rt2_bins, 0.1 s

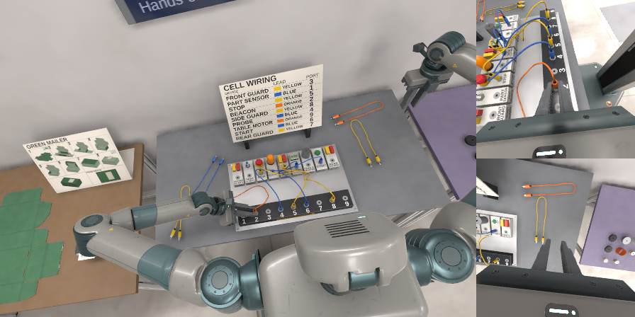R 601 -480 277, 0 0 -100, 1 -100 0, 27. L 360 171 69, 0 -64 -77, -100 -1 0, 14. Base. Camera 29 108 1163, 47 7 -88, -13 -98 -15

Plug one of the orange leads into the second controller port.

0 128 128 128 128 128 128 202 128 128 123 128 128 128 255 128 128 128
